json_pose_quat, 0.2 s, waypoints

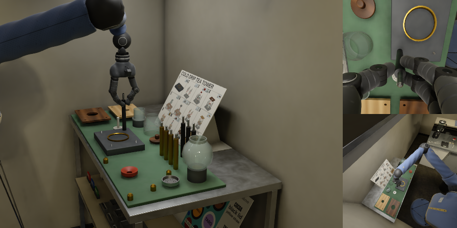R 689 29 175, 0 0 -100, -99 -14 0, 6, tips 0 -19 176, 15 10 177, -15 10 178. Base. Camera 482 -1605 643, 24 92 -31, 97 -25 1
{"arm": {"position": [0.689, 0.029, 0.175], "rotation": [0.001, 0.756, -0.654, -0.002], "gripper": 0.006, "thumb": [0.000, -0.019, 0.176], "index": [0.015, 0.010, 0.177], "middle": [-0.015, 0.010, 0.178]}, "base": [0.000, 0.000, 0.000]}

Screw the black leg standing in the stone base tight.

{"arm": {"position": [0.689, 0.029, 0.176], "rotation": [0.001, 0.733, -0.680, -0.003], "gripper": 0.000, "thumb": [0.000, -0.015, 0.175], "index": [0.015, 0.007, 0.177], "middle": [-0.015, 0.005, 0.176]}}
